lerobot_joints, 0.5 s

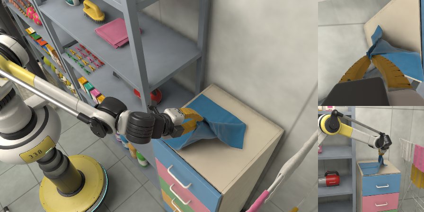R joints -24 45 112 51 65 18, 682 486 1201, 10 81 -58, -6 -57 -82, 3. Torso joints 215. Camera 1016 84 1927, -51 37 -78, 67 74 -8
{"j1.pos": -23.7, "j2.pos": 44.7, "j3.pos": 111.7, "j4.pos": 50.7, "j5.pos": 65.4, "j6.pos": 18.1, "grip.pos": 3, "t1.pos": 215.3}

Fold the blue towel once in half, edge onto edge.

{"j1.pos": -24.8, "j2.pos": 40.4, "j3.pos": 116.0, "j4.pos": 50.1, "j5.pos": 65.1, "j6.pos": 4.1, "grip.pos": 4, "t1.pos": 215.4}
